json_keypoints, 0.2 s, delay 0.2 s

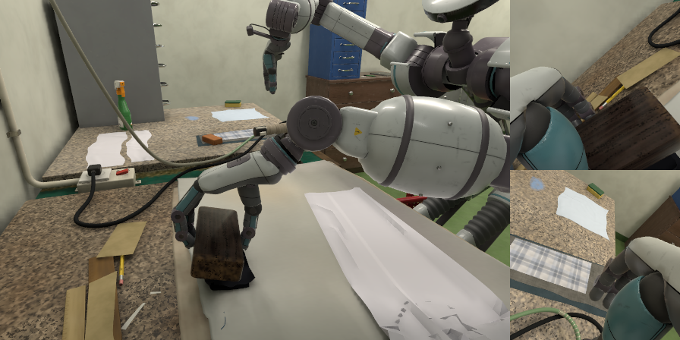R 647 -306 232, -1 1 -100, -23 -97 -1, 52, tips 22 21 153, 30 94 154, 6 94 154. L 977 337 79, 22 2 -97, -96 20 -21, 72, tips 21 -10 153, 29 -102 154, 5 -102 154. Camera 1053 832 402, -27 -89 -37, -96 29 -2
{"right": {"points": [647.4, -307.3, 352.1, 654.9, -271.0, 232.3, 638.3, -341.5, 231.9], "thumb": [21.6, 21.4, 153.4], "index": [29.8, 94.1, 154.5], "middle": [5.7, 94.4, 154.3]}, "left": {"points": [950.3, 334.9, 196.1, 933.3, 346.6, 69.3, 1020.9, 327.9, 89.0], "thumb": [21.2, -9.6, 153.1], "index": [29.3, -101.6, 154.4], "middle": [5.1, -101.8, 154.3]}}

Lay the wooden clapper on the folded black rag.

{"right": {"points": [646.9, -307.5, 352.2, 654.5, -271.1, 232.5, 637.8, -341.9, 232.0], "thumb": [21.7, 21.1, 153.4], "index": [29.4, 94.7, 155.1], "middle": [5.7, 95.1, 154.3]}, "left": {"points": [948.1, 333.2, 178.8, 938.1, 343.3, 53.6, 1011.4, 327.7, 70.0], "thumb": [22.3, -36.3, 150.3], "index": [29.0, -85.2, 152.6], "middle": [5.5, -91.4, 152.5]}}
